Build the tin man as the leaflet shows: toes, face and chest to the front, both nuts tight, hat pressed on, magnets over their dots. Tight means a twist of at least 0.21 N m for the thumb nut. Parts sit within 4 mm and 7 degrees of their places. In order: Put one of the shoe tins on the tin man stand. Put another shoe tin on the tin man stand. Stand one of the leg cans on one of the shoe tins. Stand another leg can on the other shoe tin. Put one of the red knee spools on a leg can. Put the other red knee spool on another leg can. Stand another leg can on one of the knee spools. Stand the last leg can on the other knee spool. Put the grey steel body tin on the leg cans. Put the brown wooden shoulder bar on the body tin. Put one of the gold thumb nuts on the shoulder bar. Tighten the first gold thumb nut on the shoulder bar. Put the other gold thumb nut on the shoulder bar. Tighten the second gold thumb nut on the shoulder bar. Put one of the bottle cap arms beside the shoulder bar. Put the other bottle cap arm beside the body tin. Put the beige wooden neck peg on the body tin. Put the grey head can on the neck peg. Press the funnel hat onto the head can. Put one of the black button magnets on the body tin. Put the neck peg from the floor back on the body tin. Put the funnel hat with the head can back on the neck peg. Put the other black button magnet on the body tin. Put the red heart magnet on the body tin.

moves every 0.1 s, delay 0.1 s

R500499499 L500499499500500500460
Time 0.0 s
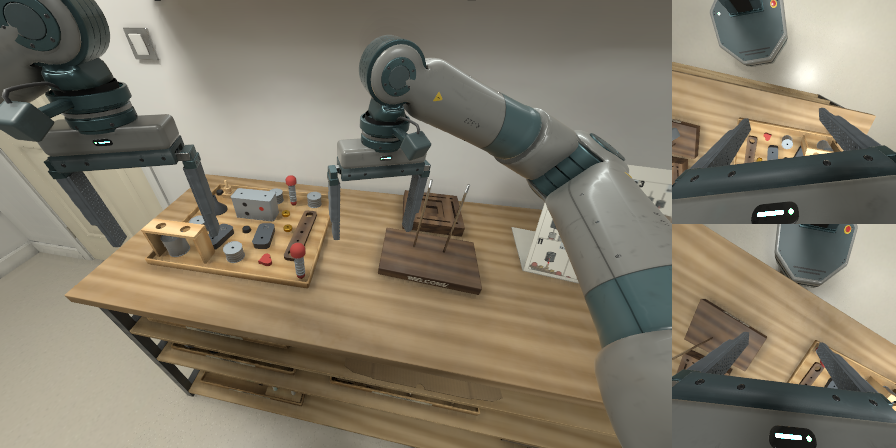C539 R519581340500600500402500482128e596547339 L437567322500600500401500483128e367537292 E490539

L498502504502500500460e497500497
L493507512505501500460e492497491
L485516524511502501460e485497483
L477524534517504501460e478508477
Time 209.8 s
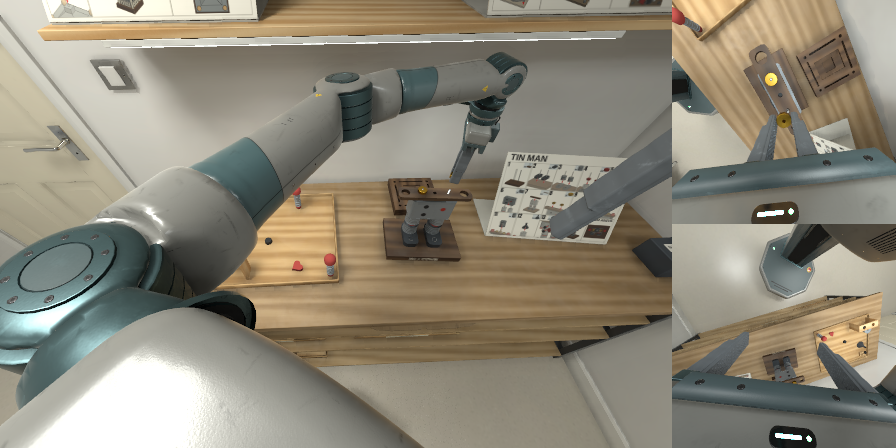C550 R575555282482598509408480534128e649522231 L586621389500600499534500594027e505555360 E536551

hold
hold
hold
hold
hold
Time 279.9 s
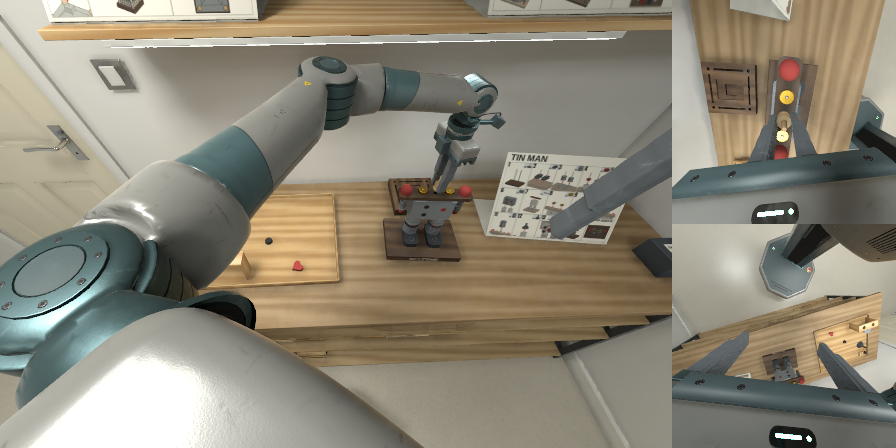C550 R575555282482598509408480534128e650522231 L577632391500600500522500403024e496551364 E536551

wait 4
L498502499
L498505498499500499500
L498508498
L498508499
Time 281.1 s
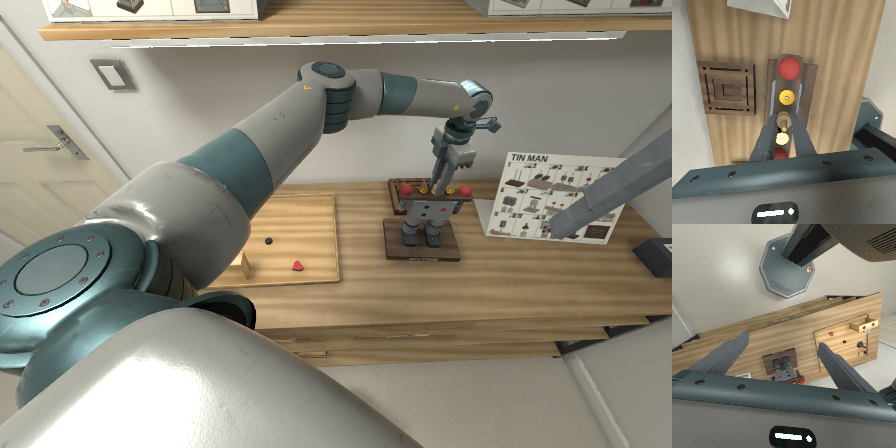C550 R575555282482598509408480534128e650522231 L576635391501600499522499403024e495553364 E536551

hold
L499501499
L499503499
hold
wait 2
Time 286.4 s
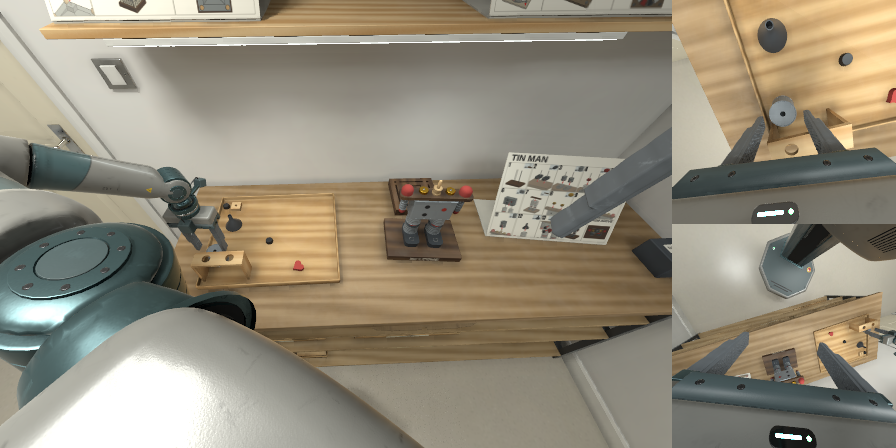C550 R576555283482598509408480534128e651522231 L401674364500600499600500495072e362548316 E536551

hold
hold
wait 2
L501499499
L502499499
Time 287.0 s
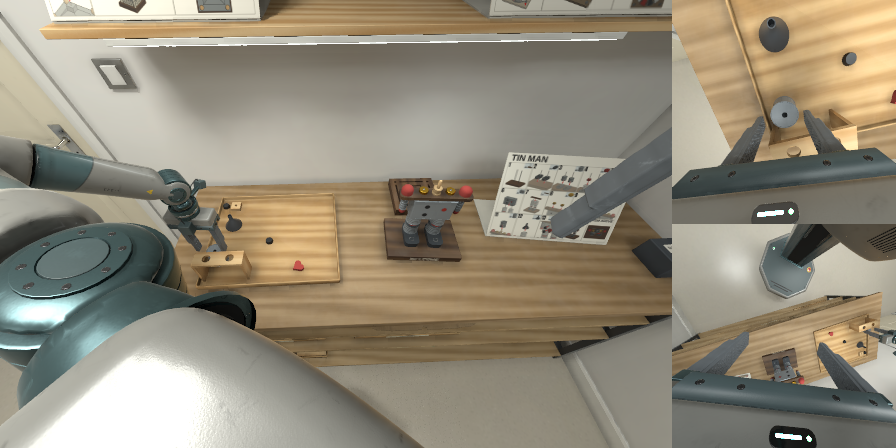C550 R576555282482598509408480534128e651522231 L401675364500600499600500495072e362548316 E536551

hold
hold
L501498498
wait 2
L500509499
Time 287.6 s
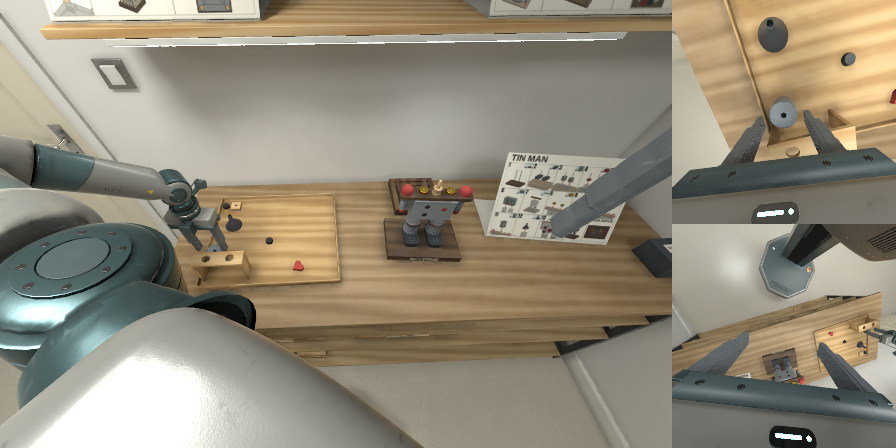C550 R576555282482598509408480534128e651522231 L402674364500600499600500495072e362548317 E536551

L500519499
L500527500
L500528500
L501524500
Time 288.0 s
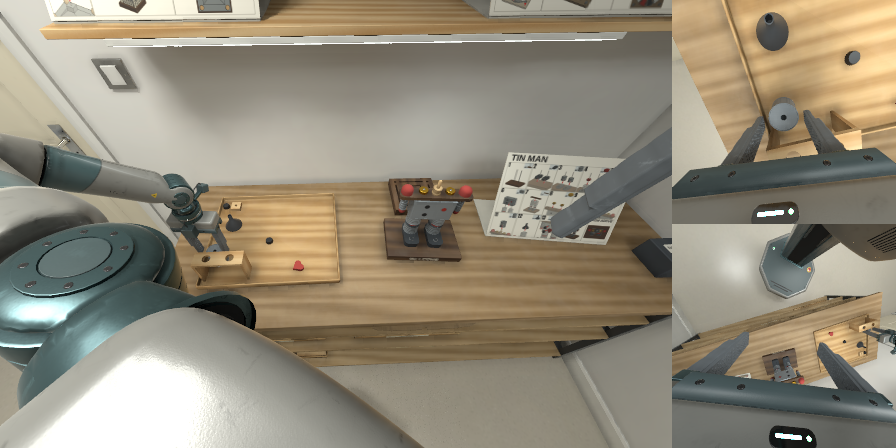C550 R576555283482598509408480534128e651522232 L402680364500600499600500495072e365550322 E536551

L500517499
L500509499
hold
hold
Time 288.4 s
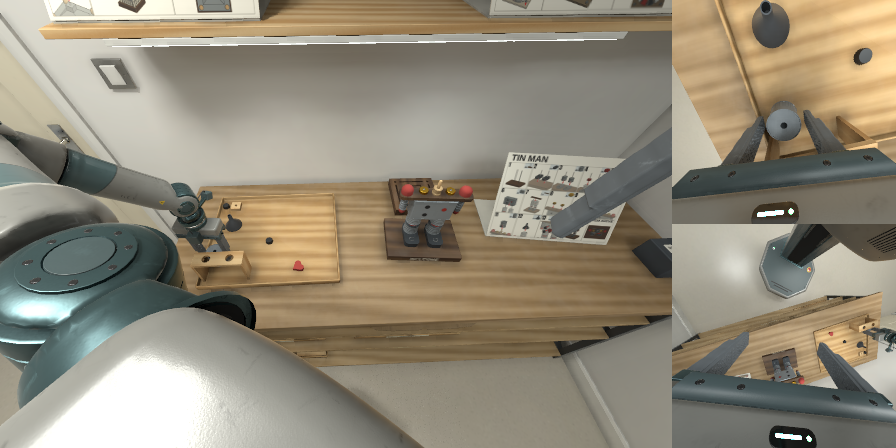C550 R576555282482598509408480534128e651522231 L402686364500600499600500495072e368551325 E536551

hold
L500499499500500500473
hold
hold
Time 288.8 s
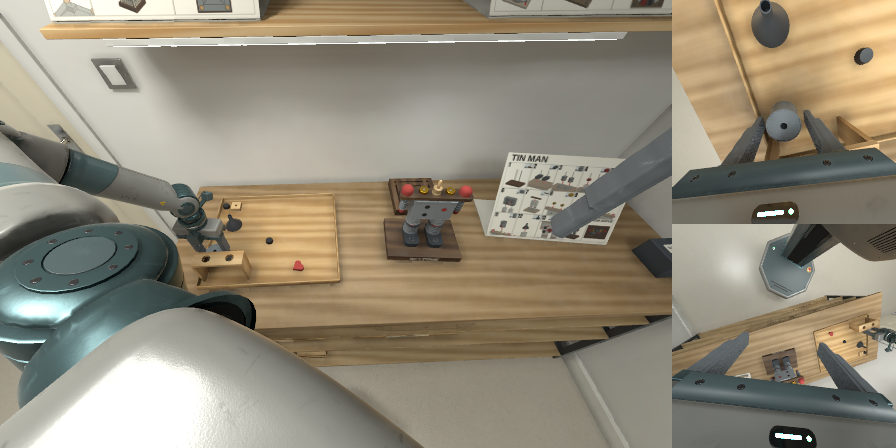C550 R576555282482598509408480534128e651522231 L402687364500600499600500495055e368551325 E536551

hold
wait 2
L500489503
L500478507
L505467514
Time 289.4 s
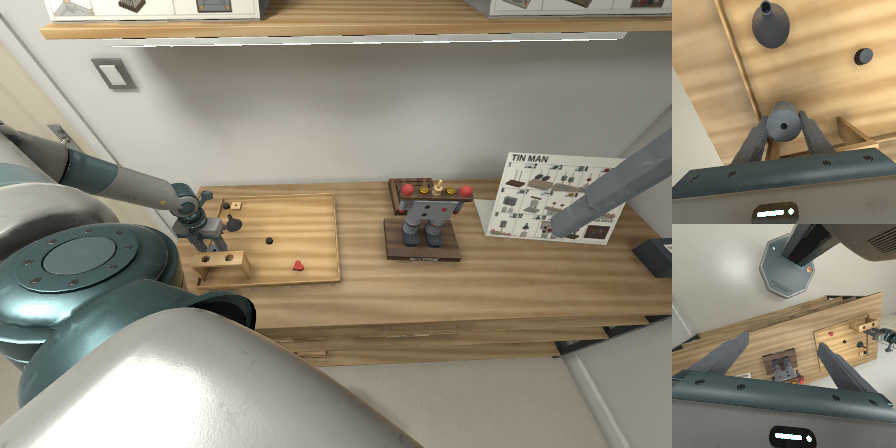C550 R576555282482598509408480534128e651522231 L401684365500600499600500495055e367551324 E536551

L512461518500499500500
L527460521500497500500
L542462519500494500500
L556466514500490501500
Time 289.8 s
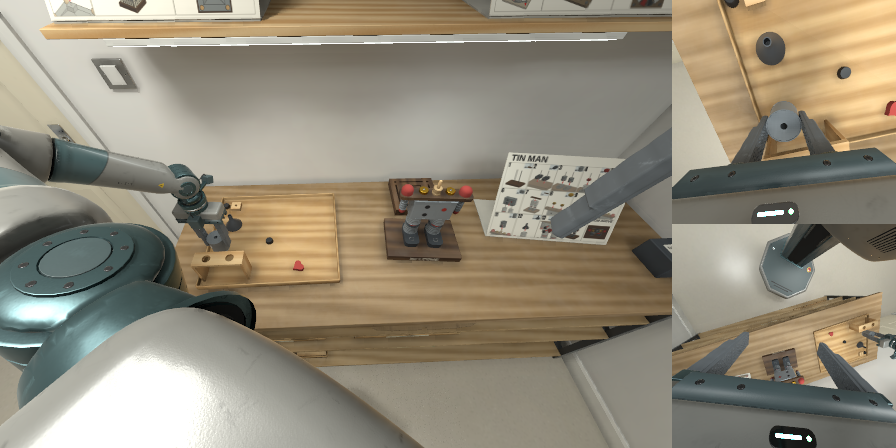C550 R576555282482598509408480534128e651522232 L408672371500600499600500498055e366549323 E536551

L564469508500486501500
L568472504500482500500
L569474502500480500500
L569475502500479500500
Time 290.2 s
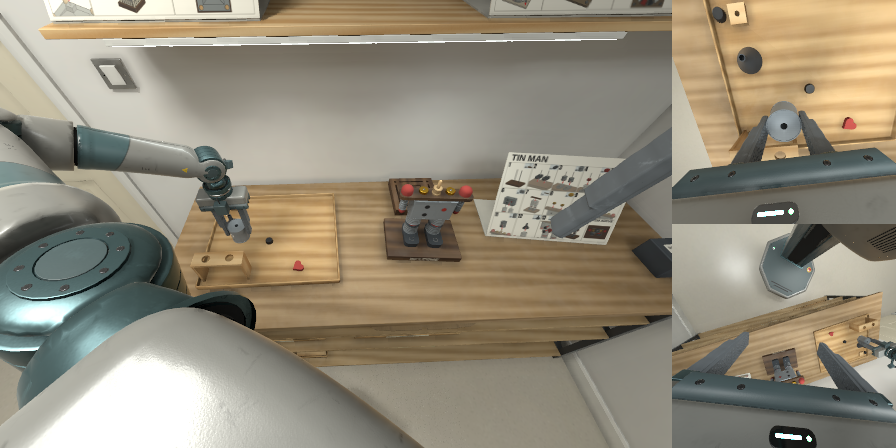C550 R576555282482598509408480534128e651522231 L429663374500600499599500516055e371551330 E536551

L569475502500479500500
L570474502500479500500
L570474502500479500500
L571473502500479500500e542502539
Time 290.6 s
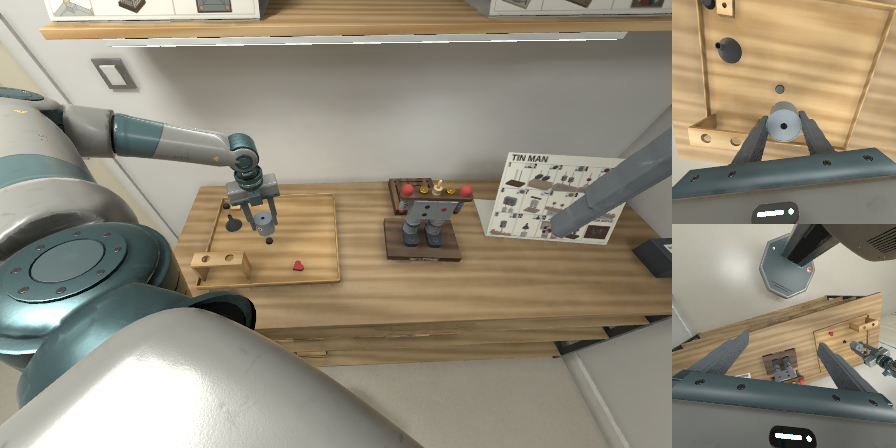C550 R576555282482598509408480534128e651522231 L451655375500600499592501538055e382553342 E536551

L570474501500480500500e546500539
L570473502500481500500e551498539
L570474502500482500500
L570473503500483499500
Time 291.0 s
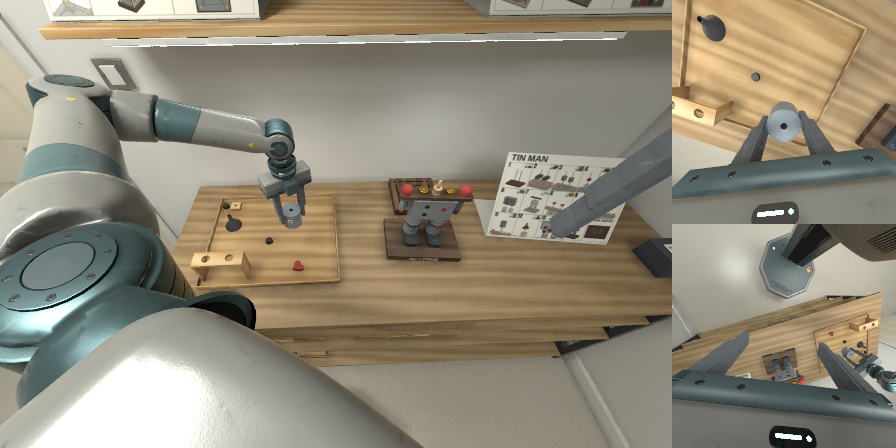C550 R576555282482598509408480534128e650522231 L473647376500600499582501557055e397553354 E536551

L570474502500484499500
L569475502501485500500
L570475501501486500500
L570476501501488500500e565494525
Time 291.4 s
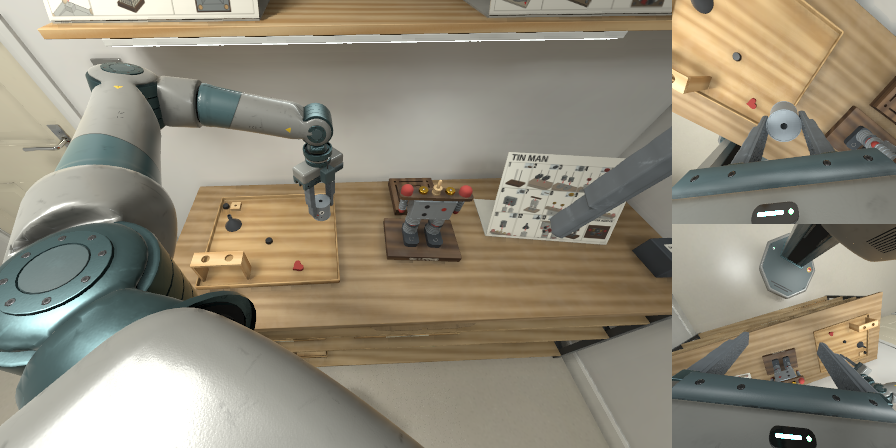C550 R575555282482598509408480534128e650522231 L496639377500600500571500571055e415552364 E536551

L570476501500489499500e567490522
L570476501500490499500e568491518
L570475501500491499500e569490515
L571475500501492500500e570492511
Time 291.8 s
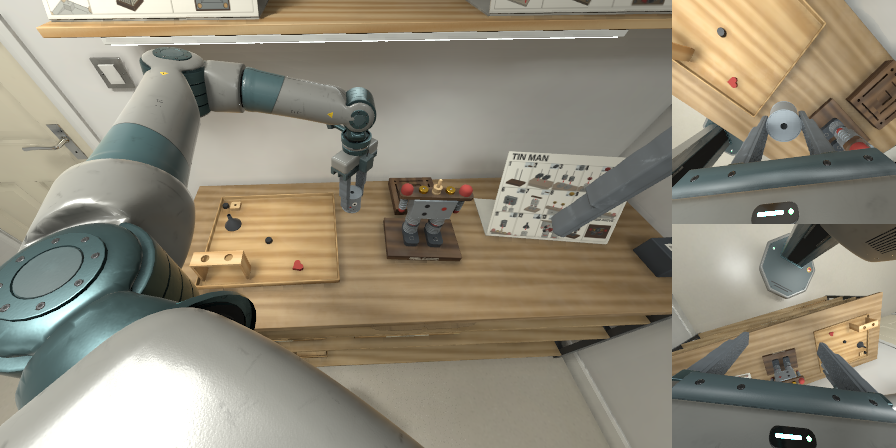C551 R575554282482598509408480534128e650521231 L518632378500600499562501579055e435549370 E536551

L571476500501494500500e571492508
L571476500501495500500
L571476500500495499500
L571476500501496499500
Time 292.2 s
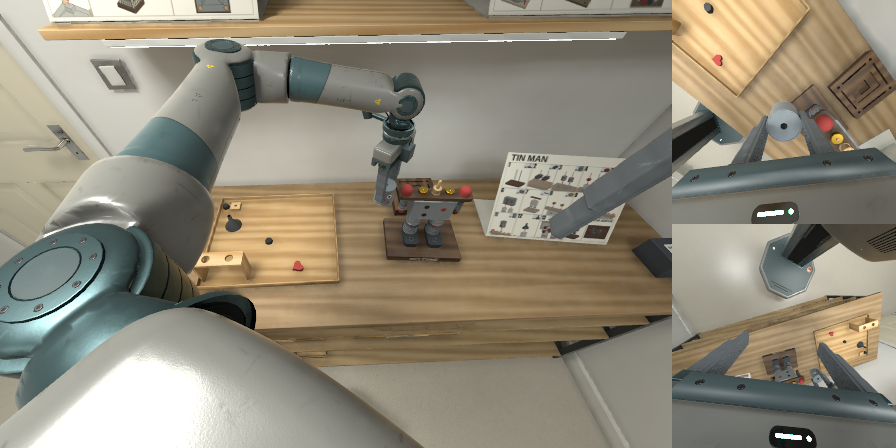C551 R575555282482598509408480534128e650522231 L541625379500600499557501582055e457547372 E536551

L570476499501497499500
L569477500501498499500
L565479500
L555484501
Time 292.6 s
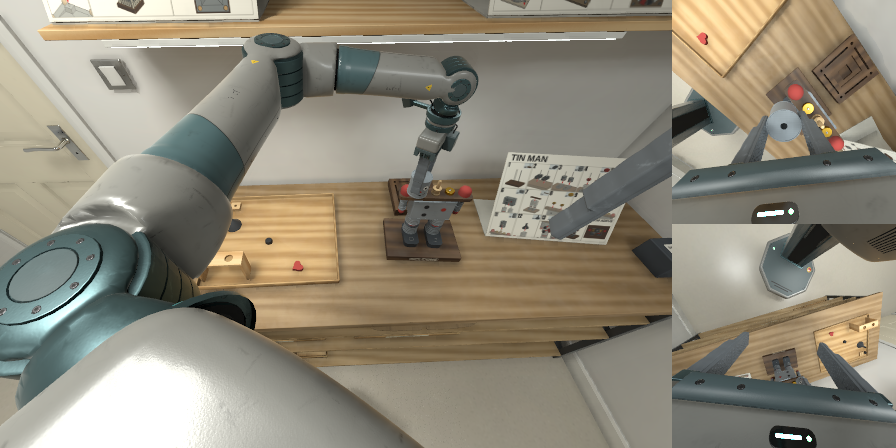C551 R575555282482598509408480534128e650522231 L563618379500600499554501584055e479544370 E536551

L543490503
L529495504
L519498504
hold
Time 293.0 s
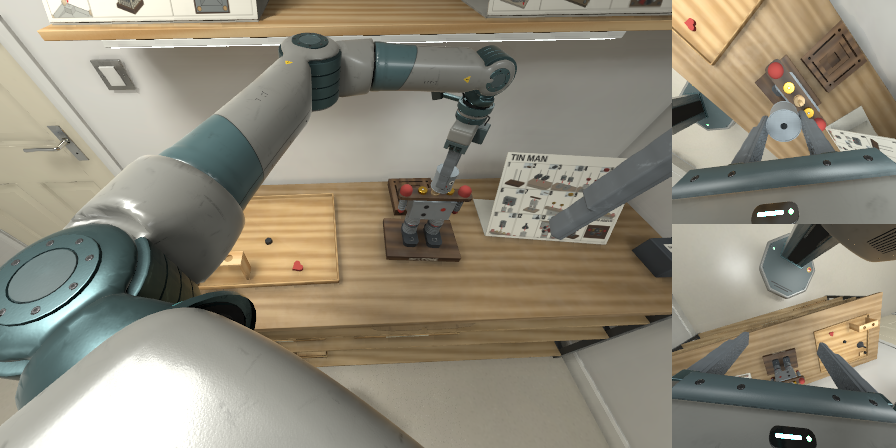C550 R575555282482598509408480534128e649522231 L575616381500600500554500584055e491543366 E536551

L504500501
L500500500500499500500
hold
hold
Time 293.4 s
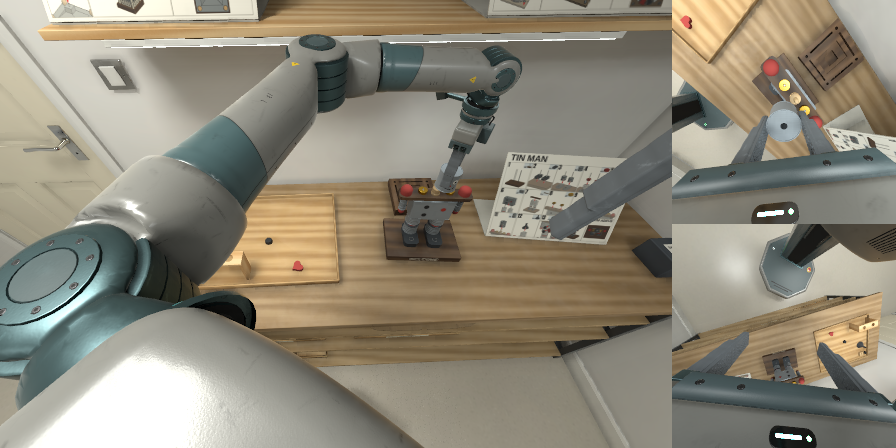C550 R575555282482598509408480534128e650522231 L577616381501600500553500585055e493544366 E536551

hold
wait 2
L497499499
hold
hold
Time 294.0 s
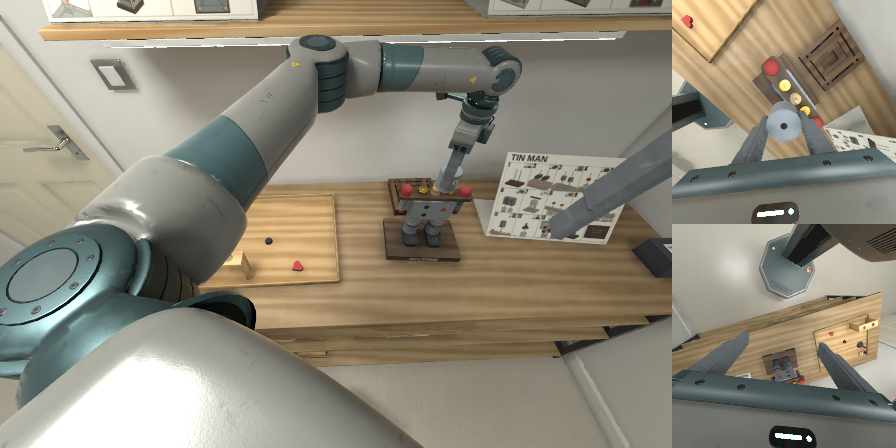C550 R575555282482598509408480534128e650522231 L576616381500600500553500585055e492544366 E536551

hold
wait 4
L499499508
L500500516
L500502523
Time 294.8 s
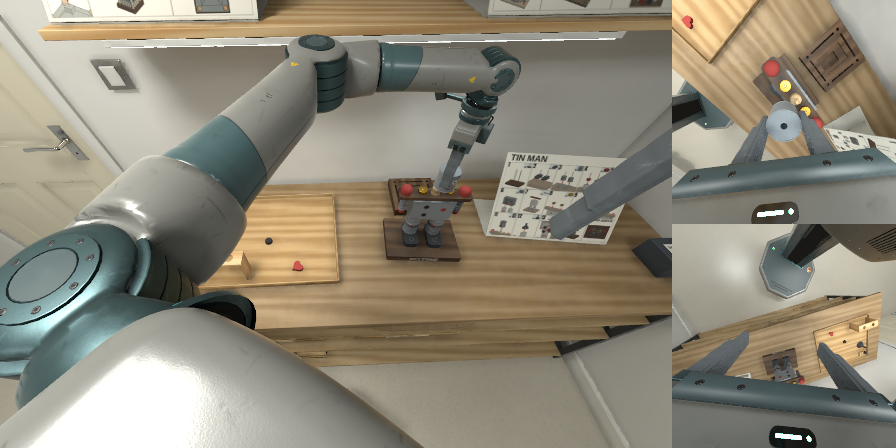C550 R575555282482598509408480534128e650522231 L576616382500600500553500585055e493544366 E536551

L501503524
L501506518
L500507510
L499509504
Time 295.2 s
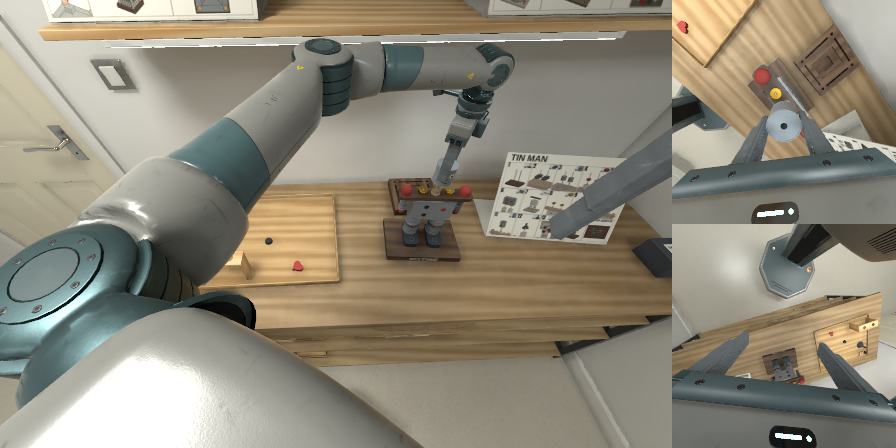C551 R575555282482598509408480534128e650522231 L577618389500600499553501585055e495546365 E536551

L499508501
hold
L499502499
hold
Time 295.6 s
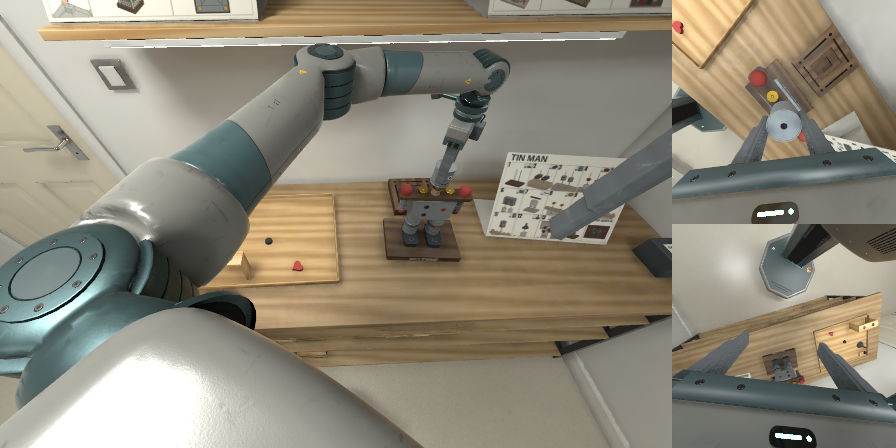C550 R575555282482598509408480534128e650522231 L577620390500600500553500585055e495547365 E536551

hold
hold
L498506499
L498512499
L498516499
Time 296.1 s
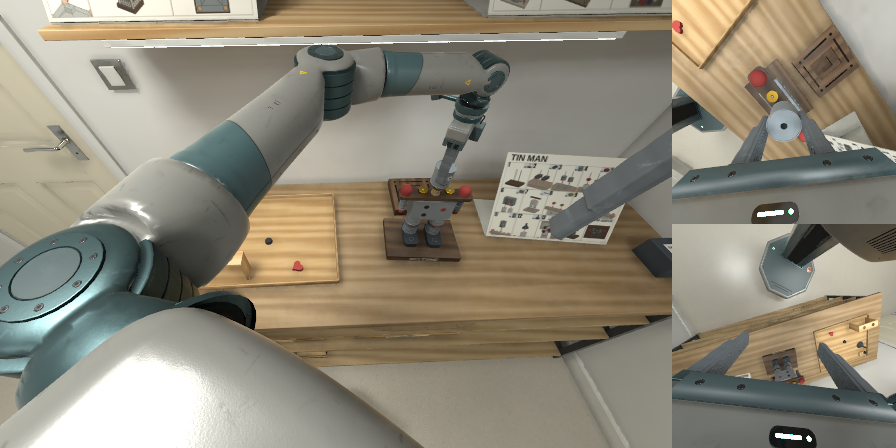C550 R575555282482598509408480534128e650522231 L577621390500600500553500585055e495548365 E536551

L499513499
L499508499
hold
hold
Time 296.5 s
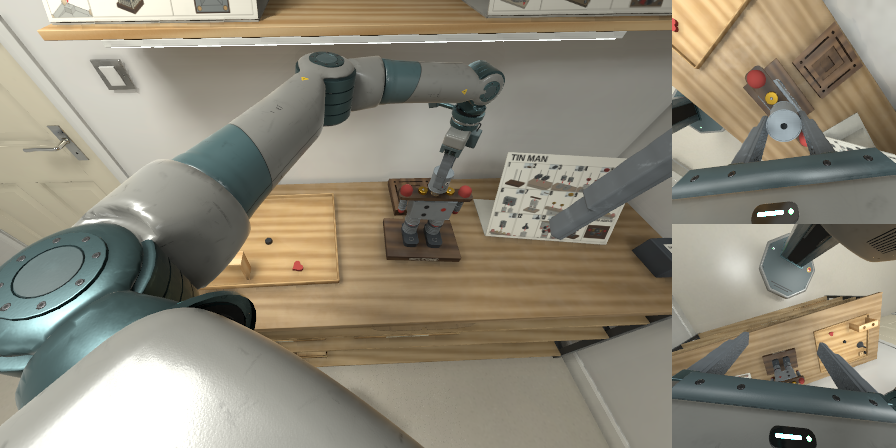C551 R575555282482598509408480534128e650522231 L577626390500600500553500585055e495550364 E536551

hold
L499499499500500500514
L499499499500500500510
hold
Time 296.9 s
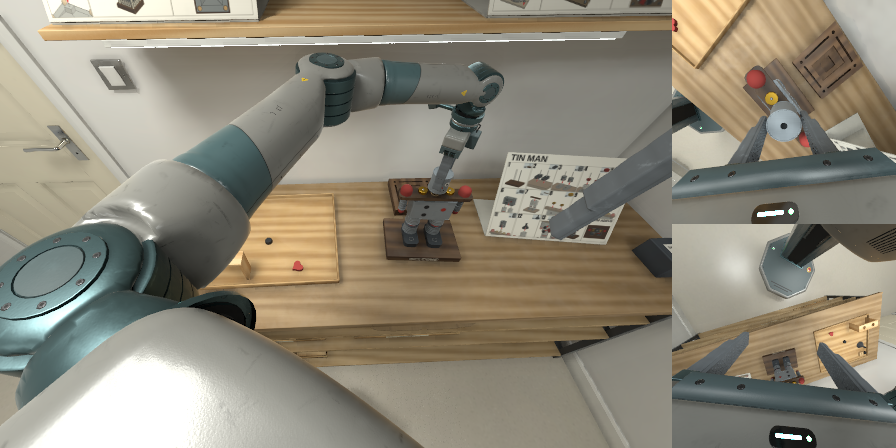C550 R575555282482598509408480534128e650522231 L577626390500600500553500585069e495550364 E536551

hold
hold
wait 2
L503490496
L508479493
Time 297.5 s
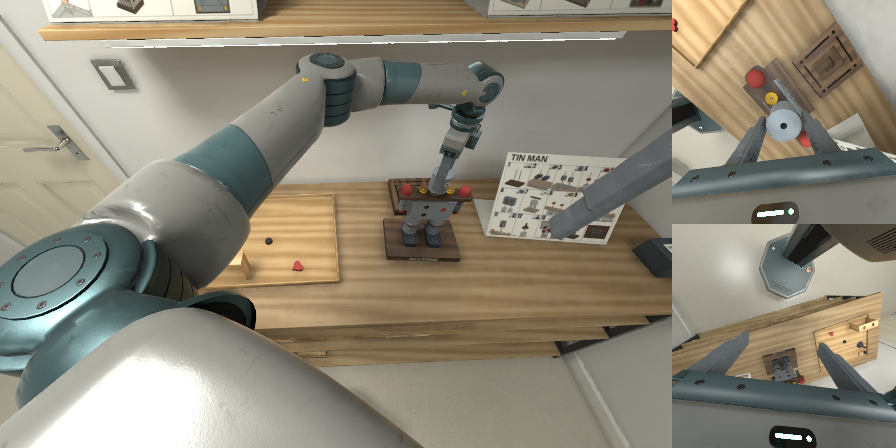C551 R575555282482598509408480534128e650522231 L577626390500600500553500585065e496550364 E536551

L514466489
L516458486
L509458485
L497463485500499500468
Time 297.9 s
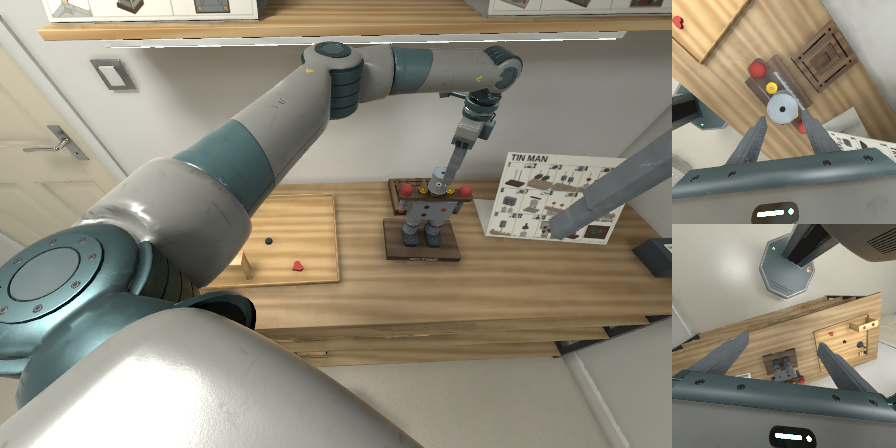C550 R575555282482598509408480534128e650522231 L581614386500600500553500585065e499544363 E536551

L476473485500498500500
L456482486500497500500
L439489487499496501500e443491519
L430493487499496501500e437493518
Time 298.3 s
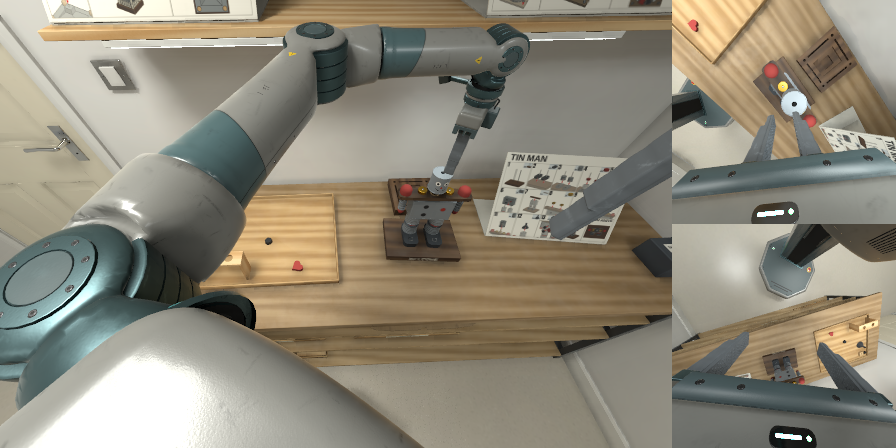C550 R575555282482598509408480534128e649522231 L571607382500600500551500586033e487539367 E536551

L425495487498496502500e434495515
L424497487498496503500e434497511
L424498487497496504500
L424500487497496505500
